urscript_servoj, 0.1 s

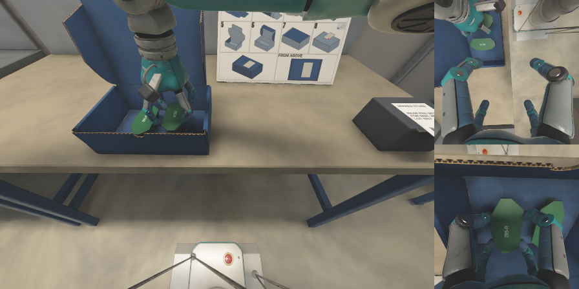R joints 71 -4 -66 59 61 -87 27, 428 99 854, 2 2 -100, 70 72 3, 61, tips 0 -37 122, 38 0 122, 0 38 122, -37 0 122. L joints 66 63 -41 131 -80 107 -59, 334 235 1074, 0 -1 -100, -76 -65 0, 101, tips 0 57 123, 57 0 123, 0 -57 123, -57 0 123. Torso joints 480. Base. Head 0 50. Camera 154 0 1068, 64 0 -77, 0 -100 0
servoj([1.2336, -0.0647, -1.1507, 1.0359, 1.0660, -1.5188, 0.4667]) # right
rq_move(131) # right
set_thumb([0.000, -0.037, 0.122]) # right
set_index([0.038, 0.000, 0.122]) # right
set_middle([0.000, 0.038, 0.122]) # right
set_ring([-0.037, 0.000, 0.122]) # right
servoj([1.1578, 1.0997, -0.7170, 2.2779, -1.3956, 1.8650, -1.0248]) # left
rq_move(52) # left
set_thumb([0.000, 0.057, 0.123]) # left
set_index([0.057, 0.000, 0.123]) # left
set_middle([0.000, -0.057, 0.123]) # left
set_ring([-0.057, 0.000, 0.123]) # left
set_torso([0.480])
set_base([0.000, 0.000, 0.0000])
set_head([0.0005, 0.8740])

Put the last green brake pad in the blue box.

servoj([1.2317, -0.0673, -1.1513, 1.0275, 1.0644, -1.5137, 0.4620]) # right
rq_move(160) # right
set_thumb([0.000, -0.011, 0.113]) # right
set_index([0.003, -0.002, 0.108]) # right
set_middle([-0.004, 0.002, 0.107]) # right
set_ring([0.000, -0.002, 0.105]) # right
set_thumb([0.000, 0.058, 0.123]) # left
set_base([0.000, 0.000, 0.0001])
